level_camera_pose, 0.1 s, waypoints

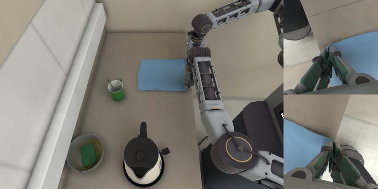R 248 759 720, -5 100 1, 100 5 -5, 3. L 211 768 542, -2 100 9, -100 -3 5, 6. Camera 810, -4 85 53, 100 5 0
R562690430495600501600505495003 L553692386498600509400497505006

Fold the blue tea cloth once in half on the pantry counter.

R574687429493600500600507495000 L564689385497600508400497505008
